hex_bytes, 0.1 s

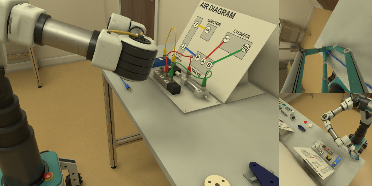R -162 477 1104, -28 71 65, 28 71 -65, 4, tips 0 -5 198, 9 2 199, -10 3 199. Base. Camera 494, 0 52 85, 100 0 0

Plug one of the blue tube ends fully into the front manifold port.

8017C97CD800800800FFF80080080080080080080F8027FC800800800
